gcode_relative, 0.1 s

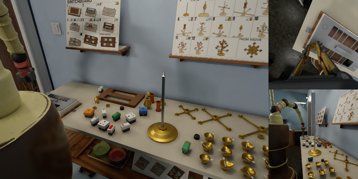R 518 420 62, 0 0 -100, 36 -93 0, 24. Base. Camera -256 -534 593, 85 28 -45, 29 -96 -5

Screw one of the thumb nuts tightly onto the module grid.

G91 G1 X0.0 Y0.0 Z0.0 A0.0 B0.0 C-10.0 S15.2
